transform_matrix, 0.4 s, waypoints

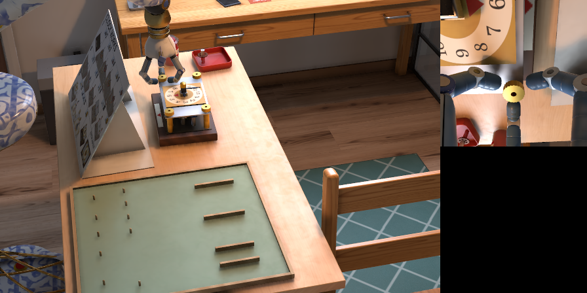R 580 151 87, 0 0 -100, -83 55 0, 33, tips 0 -25 132, 22 12 133, -21 12 133. Base. Camera 420 -1661 1183, 14 79 -59, 98 -19 -2
matrix: -0.554 -0.832 0.003 0.580 -0.832 0.554 0.001 0.151 -0.002 -0.002 -1.000 0.087; gripper: 0.033; thumb: 0.000 -0.025 0.132; index: 0.022 0.012 0.133; middle: -0.021 0.012 0.133
base: 0.000 0.000 0.000

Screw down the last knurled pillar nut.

matrix: 0.058 -0.998 0.000 0.580 -0.998 -0.058 0.000 0.151 0.000 0.000 -1.000 0.085; middle: -0.022 0.012 0.133
